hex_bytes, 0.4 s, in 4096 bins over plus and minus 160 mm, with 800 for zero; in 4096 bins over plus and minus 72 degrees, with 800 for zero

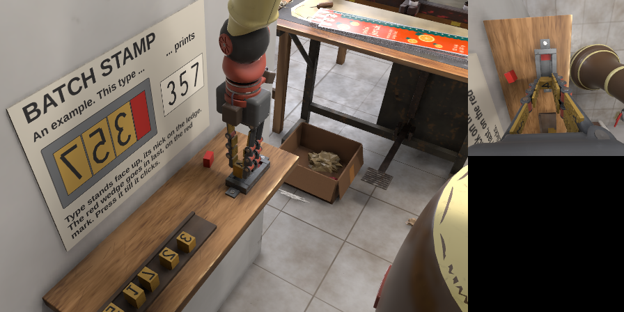R 17 616 666, 0 100 0, 83 0 -55, 28. Camera 1476, 0 67 74, 100 0 0

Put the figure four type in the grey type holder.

80382784C7FF80E7FFD5C
